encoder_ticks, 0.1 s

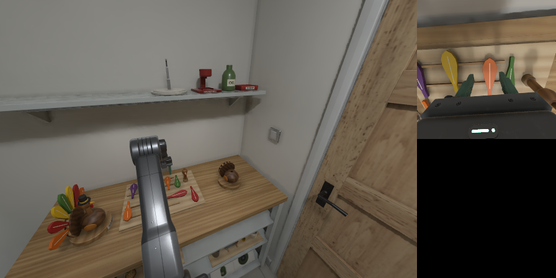R joints -2 63 44 0 73 0, 755 -44 935, 0 0 -100, 3 -100 0, 58. Torso joints 494. Base. Camera -81 -34 1569, 84 -34 -42, -37 -93 0
2027,2767,2546,2047,2879,2050,58,494,0,0,2048

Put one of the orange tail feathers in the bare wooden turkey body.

2028,2769,2546,2047,2878,2055,58,494,0,0,2048
